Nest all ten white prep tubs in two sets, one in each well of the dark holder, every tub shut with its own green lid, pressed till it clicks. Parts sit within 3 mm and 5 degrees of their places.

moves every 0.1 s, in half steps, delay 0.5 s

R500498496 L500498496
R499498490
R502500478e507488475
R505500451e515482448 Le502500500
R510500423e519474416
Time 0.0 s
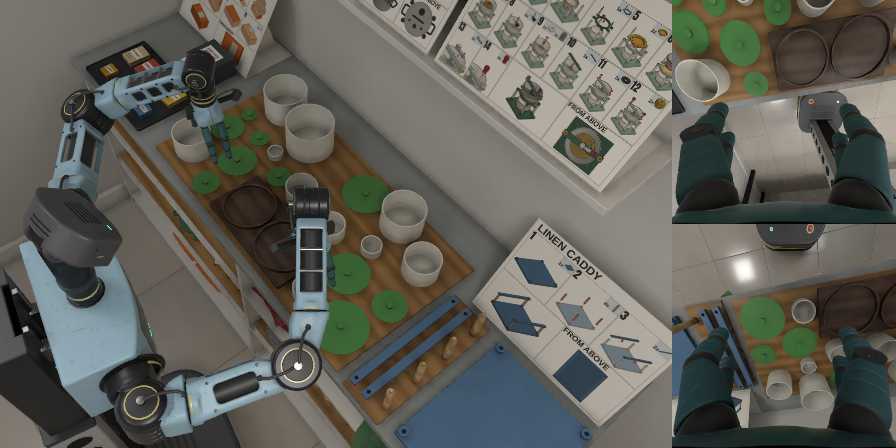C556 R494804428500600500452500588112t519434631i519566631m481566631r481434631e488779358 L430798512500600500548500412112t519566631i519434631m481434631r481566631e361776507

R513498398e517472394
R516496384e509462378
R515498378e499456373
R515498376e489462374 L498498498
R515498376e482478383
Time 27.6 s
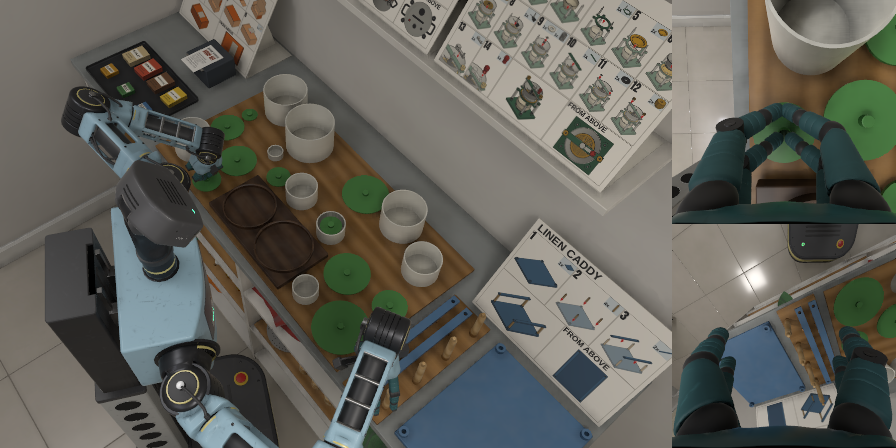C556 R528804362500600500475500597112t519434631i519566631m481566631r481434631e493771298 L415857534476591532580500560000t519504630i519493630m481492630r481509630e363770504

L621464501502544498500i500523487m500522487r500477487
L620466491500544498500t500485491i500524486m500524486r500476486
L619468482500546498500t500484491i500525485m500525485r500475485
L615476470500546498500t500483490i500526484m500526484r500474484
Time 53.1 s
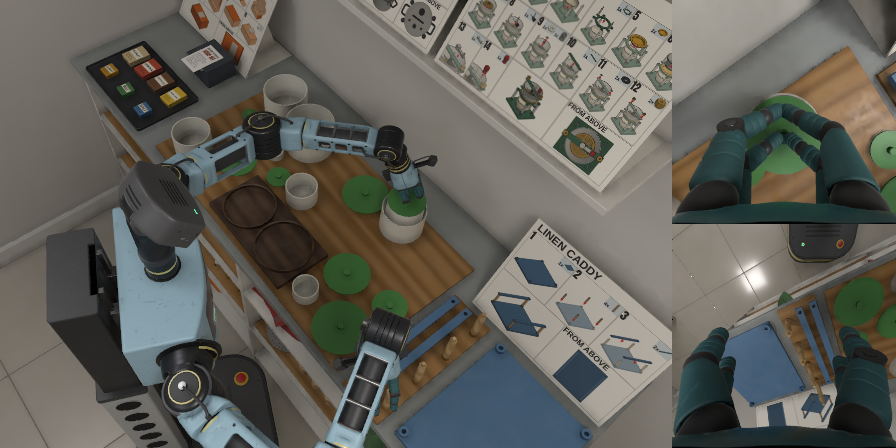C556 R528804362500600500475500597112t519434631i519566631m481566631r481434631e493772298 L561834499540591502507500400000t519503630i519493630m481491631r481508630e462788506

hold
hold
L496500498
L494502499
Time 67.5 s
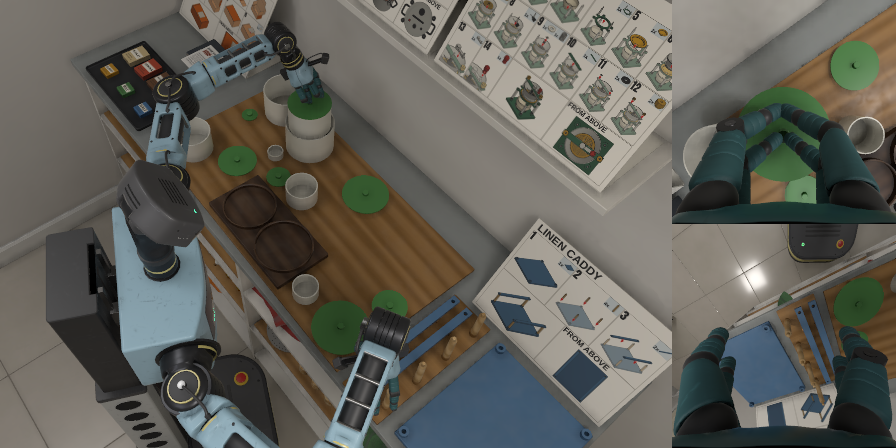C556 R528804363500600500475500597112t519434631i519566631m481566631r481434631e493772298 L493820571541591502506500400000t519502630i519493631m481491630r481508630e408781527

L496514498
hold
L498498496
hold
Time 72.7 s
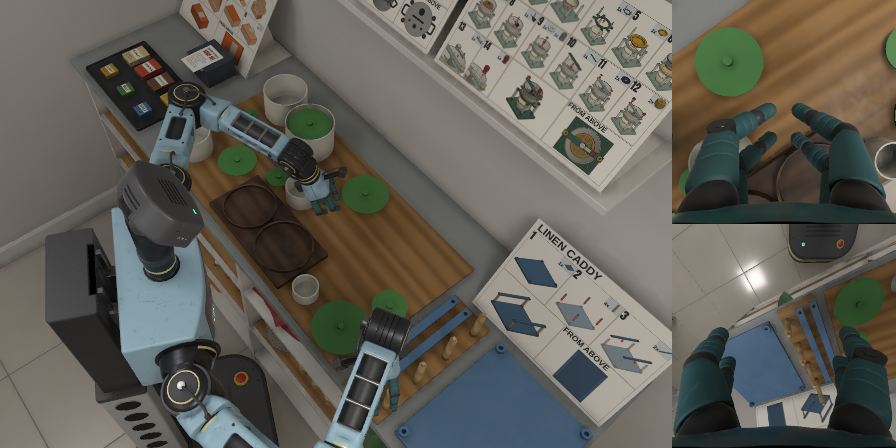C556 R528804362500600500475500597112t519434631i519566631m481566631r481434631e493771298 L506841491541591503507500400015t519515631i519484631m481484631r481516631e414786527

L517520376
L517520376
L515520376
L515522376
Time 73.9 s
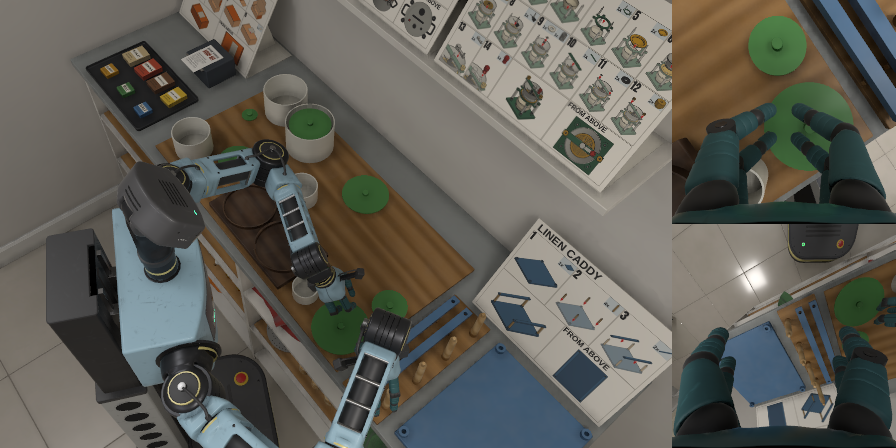C556 R528804362500600500475500597112t519434631i519566631m481566631r481434631e493772298 L516852426540592503506501400015t519515631i519484631m481484631r481516631e464804498

hold
hold
hold
L498498502
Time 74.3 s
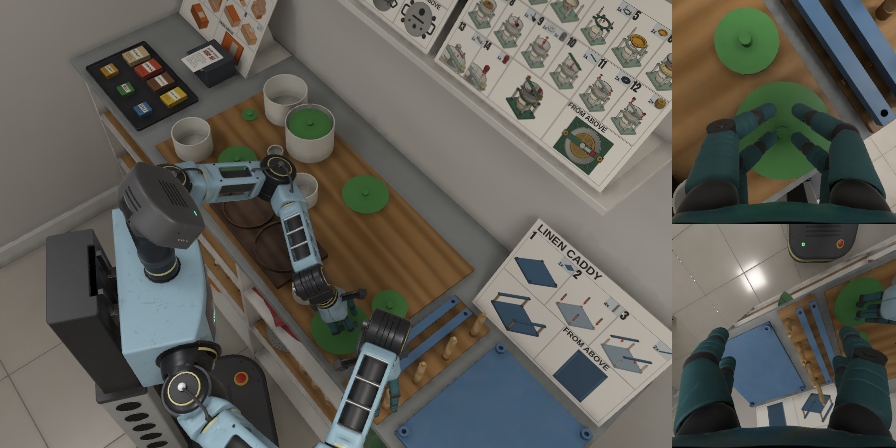C556 R528804362500600500475500597112t519434631i519566631m481566631r481434631e493772298 L517857418540592503506501400015t519515631i519484631m481484631r481516631e469807488

L498500504
L499500506
hold
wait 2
L498506500
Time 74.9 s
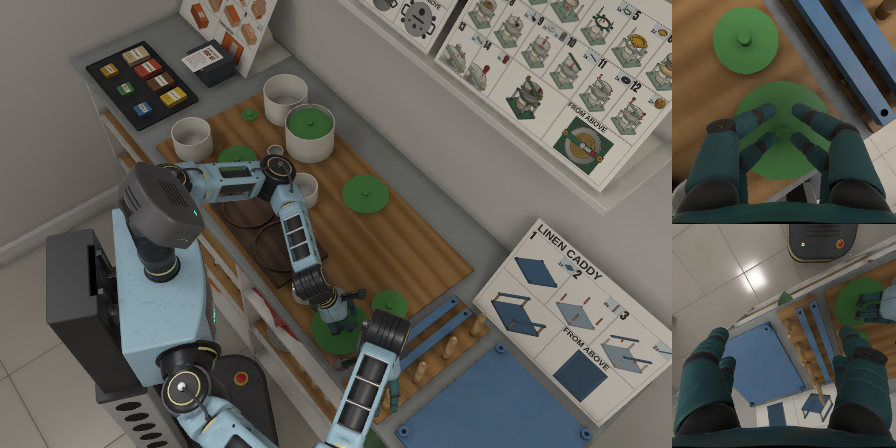C556 R528804362500600500475500597112t519434631i519566631m481566631r481434631e493772298 L517857418540591503506500400015t519515631i519484631m481484631r481516631e469807489

L498516500
L496522500
L496522502
L496516502
L498512502
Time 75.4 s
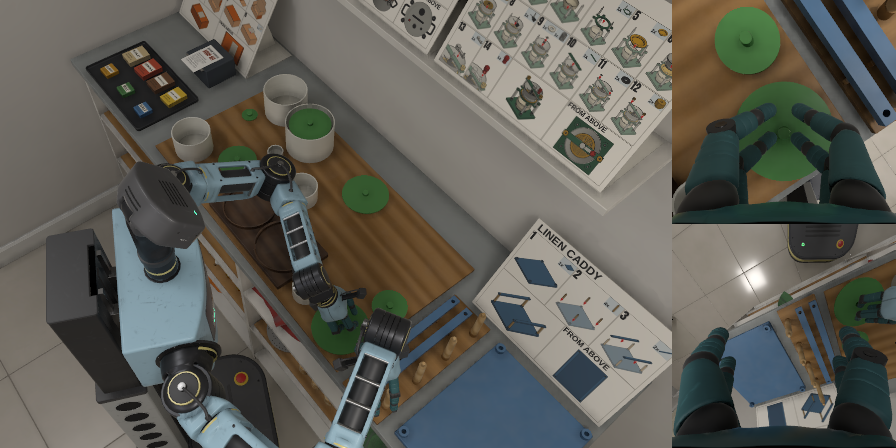C556 R528804362500600500475500597112t519434631i519566631m481566631r481434631e493772298 L517857419540591503506500400015t519515631i519484631m481484631r481516631e468807489

hold
hold
hold
Lt500496500i500505500m500505500r500496500
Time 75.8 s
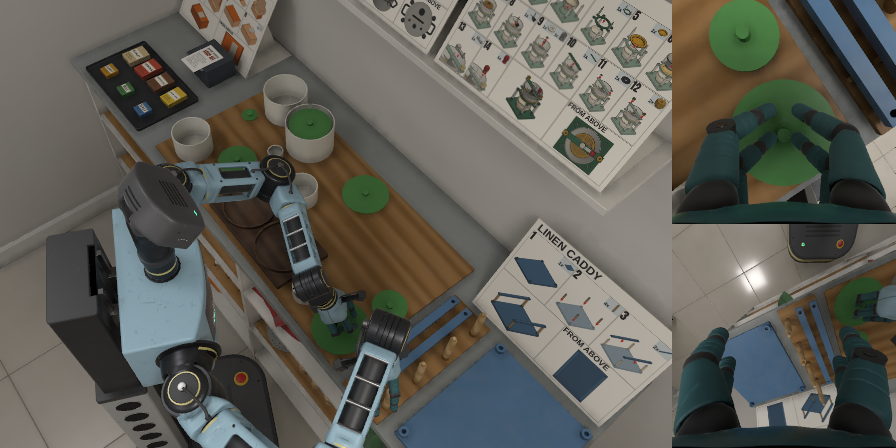C556 R528804362500600500475500597112t519434631i519566631m481566631r481434631e493772298 L517860419540591503506500400015t519515631i519484631m481484631r481516631e468808489

hold
Lt500496500i500505500m500505500
Lt500496500i500505500m500501500r500501500
Lt500496500i500505500r500501500
Lt500496500i500505500
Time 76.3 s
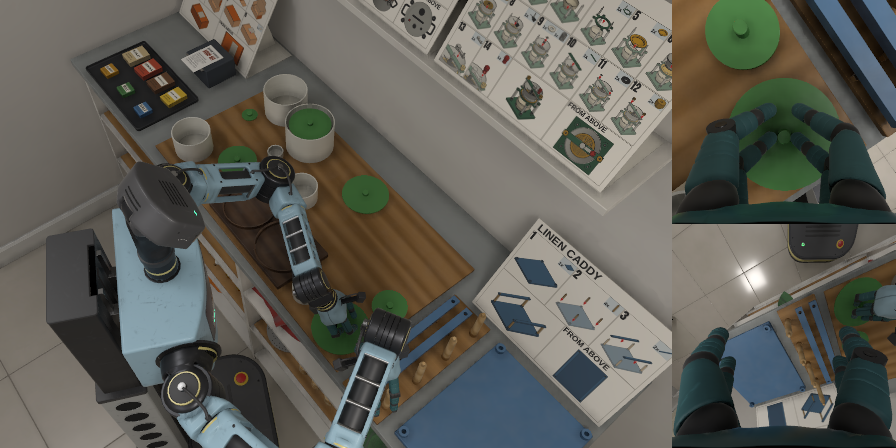C556 R528804362500600500475500597112t519434631i519566631m481566631r481434631e493772298 L517862419540591503506500400015t519515631i519484631m481484631r481516631e468809489

Lt500496500i500505500
Lt500499500i500501500m500503499r500499500
Lt500496498i500508496m500510496r500491497
hold
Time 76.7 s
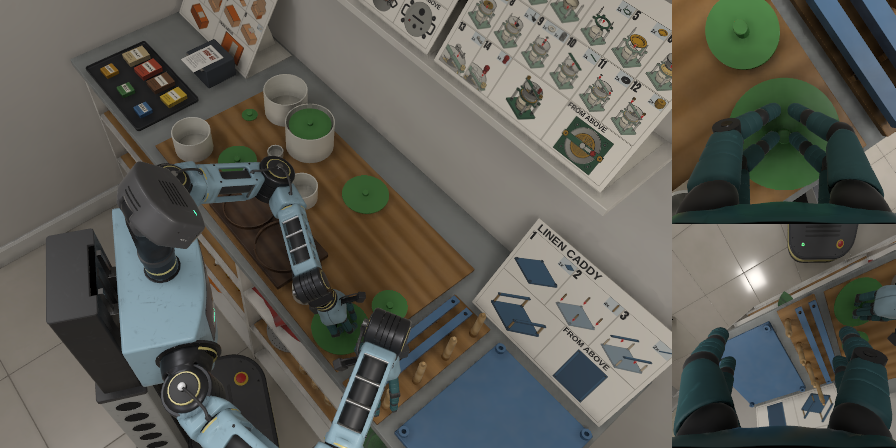C556 R528804362500600500475500597112t519434631i519566631m481566631r481434631e493772298 L517862419540591503506500400005t519511631i519490631m481487632r481514631e468809489

Lt500495498i500508496m500510497r500491497
Lt500495498i500508496m500508497
Lt500494498i500509496m500508497r500493498
Lt500493497i500511495m500509496r500492497
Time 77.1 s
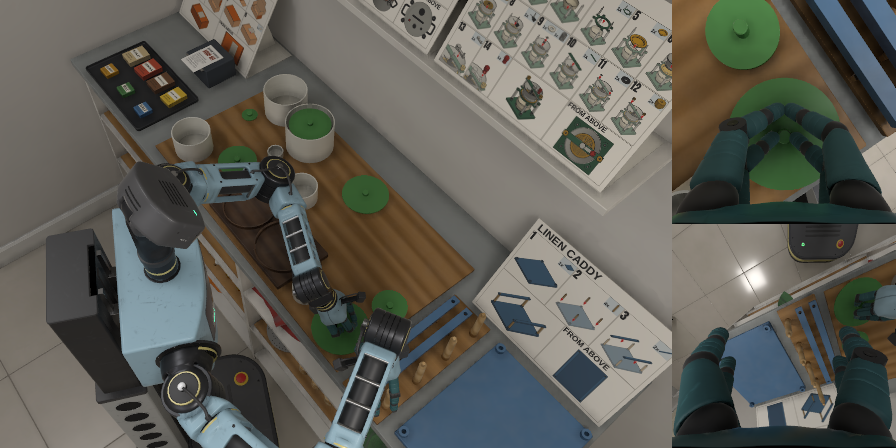C556 R528804362500600500475500597112t519434631i519566631m481566631r481434631e493772298 L517862419540591503506500400000t519507631i519493632m481487631r481514631e468809489

L498492502i500512494m500510495r500491496
L498476502t500492496i500513493m500512494r500489495
L497448512t500491496i500514493m500513494r500488495
L493420531t500491495i500515492m500514493r500487494
L488412558t500490495i500516491m500515493r500486493
L483426588t500489495i500518491m500516492r500484493
L481448611t500489494i500519489m500517491r500483491
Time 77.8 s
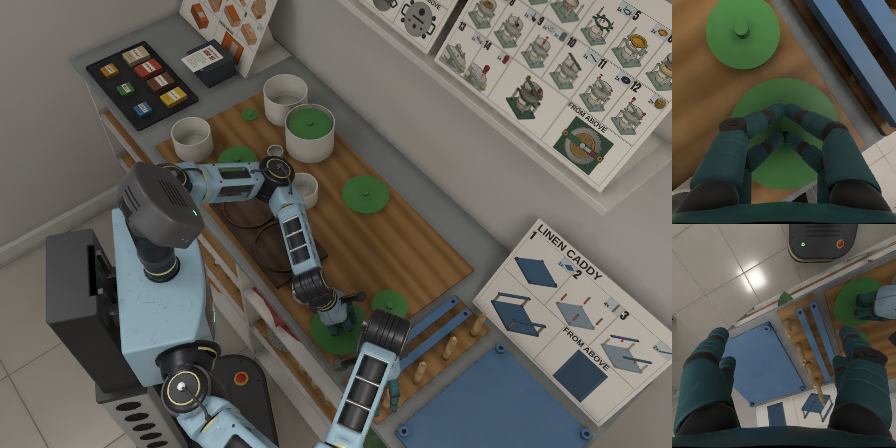C556 R528804362500600500475500597112t519434631i519566631m481566631r481434631e493772298 L517862419540592503506500400000t519506631i519495631m481492630r481510630e468809489

L479464625t500488494i500520489m500518490r500482491
L478476631t500487493i500521488m500519489r500481490
L478480631t500486493i500522487m500521489r500480489
L478482631t500486492i500523486m500522487r500478488
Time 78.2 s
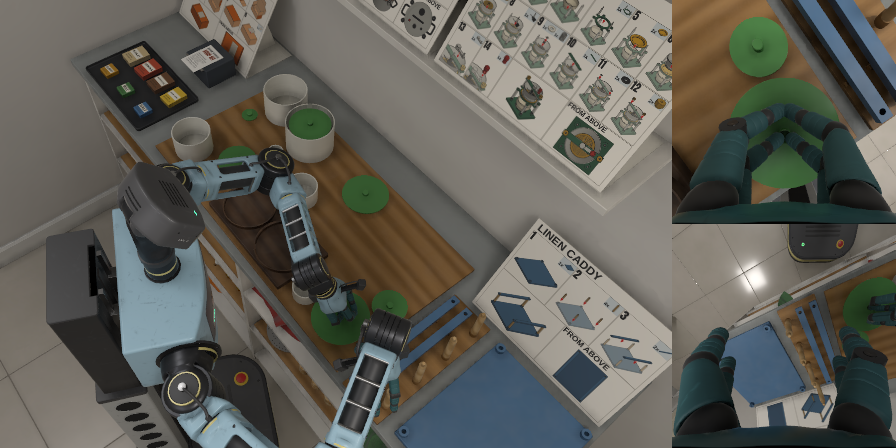C556 R528804362500600500475500597112t519434631i519566631m481566631r481434631e493772298 L516850423541591502506500400000t519506630i519495630m481493630r481510630e467804494

L478482631t500485492i500524485m500523487r500477487
L478480631t500484491i500525484m500524485r500476486
L478480631i500526483m500525484r500475485
L478480631t500483490i500527482m500526483r500474484
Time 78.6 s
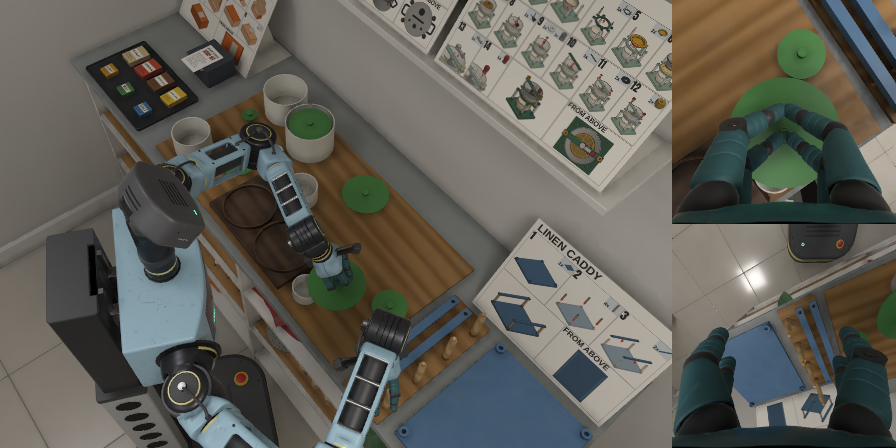C556 R528804362500600500475500597112t519434631i519566631m481566631r481434631e493772298 L513843443541591502506500400000t519506630i519495630m481493630r481510630e455799509

L478480631t500482490i500528481m500527483r500473484
L478480631t500482489i500529480m500528481r500472482
L477482629t500481489i500530479m500529481r500471482
L479482629t500480488i500531478m500530479r500470480
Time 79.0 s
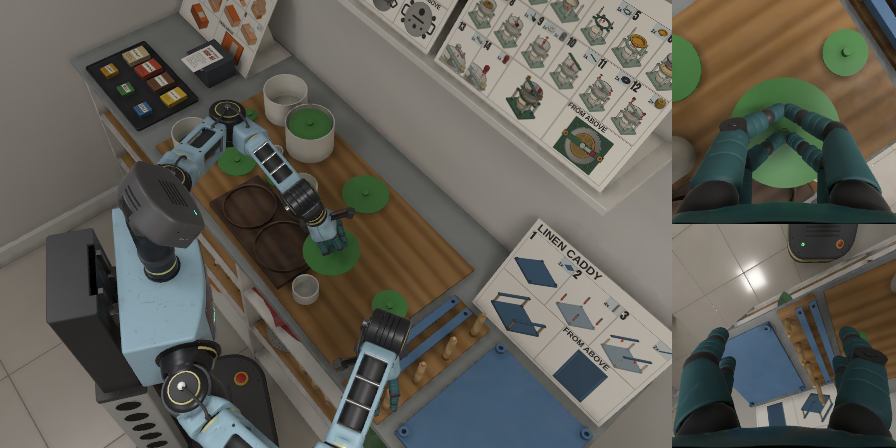C556 R528804362500600500475500597112t519434631i519566631m481566631r481434631e493772298 L510840466541591502506500400000t519505630i519495630m481493630r481510630e436793522

L479482629i500531477r500469480
L477480629t500479487i500532475m500531477r500468478
L477480629i500533475m500532477
L477482629t500478486i500534474m500533476r500467477
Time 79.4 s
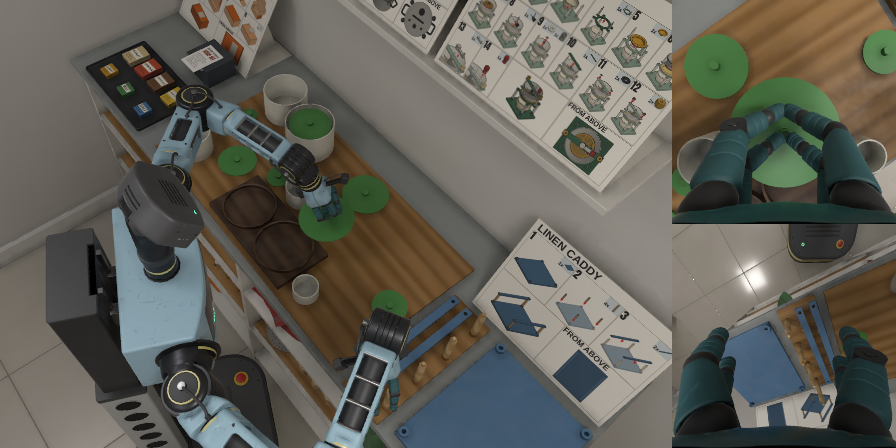C556 R528804362500600500475500597112t519434631i519566631m481566631r481434631e493772298 L506836489541591502506500400000t519505630i519495630m481493630r481510630e417787526

L477486629t500477485i500535472m500534474r500466475
L477488629m500535473r500465474
L479490629i500535471
L477492629
